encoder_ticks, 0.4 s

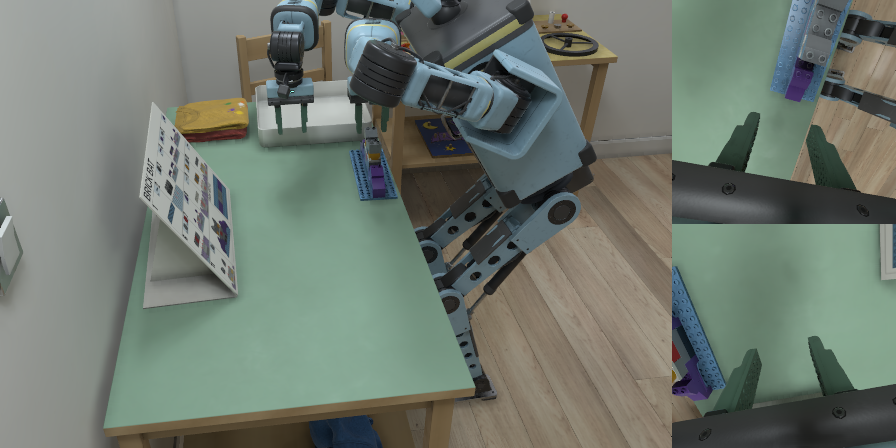R joints 139 14 -103 92 107 -80 -17, 500 -19 159, 0 1 -100, 100 2 0, 49. L joints 148 28 -96 134 -69 79 13, 316 78 197, 1 -1 -100, -100 -2 -1, 48. Torso joints 345. Base. Camera 559 1457 893, -9 -81 -57, -99 12 -1
3627,2212,871,3098,3264,1134,1860,49,3733,2367,955,3569,1267,2944,2201,48,345,0,0,2048

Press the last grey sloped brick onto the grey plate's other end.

3627,2212,870,3098,3264,1133,1860,49,3742,2435,962,3587,1286,2975,2155,48,345,0,0,2048
